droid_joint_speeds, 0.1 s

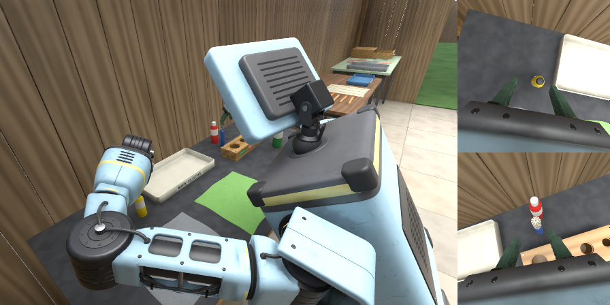R joints 106 60 -50 94 61 -89 38, 632 -447 186, 56 -13 -82, -24 -97 -1, 56. L joints 134 33 -93 90 -102 75 -129, 657 153 153, 47 -6 -88, -14 -99 0, 66. Torso joints 323. Base. Camera 55 519 646, 44 -74 -51, -87 -50 -3

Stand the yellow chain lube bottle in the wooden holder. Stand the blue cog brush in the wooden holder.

[0.00, 0.00, 0.00, 0.00, 0.00, 0.00, 0.00, 0.49, 0.01, 0.01, -0.01, 0.28, -0.06, 0.05, 0.26, 0.40, 0.000, 0.000, 0.000, 0.00]
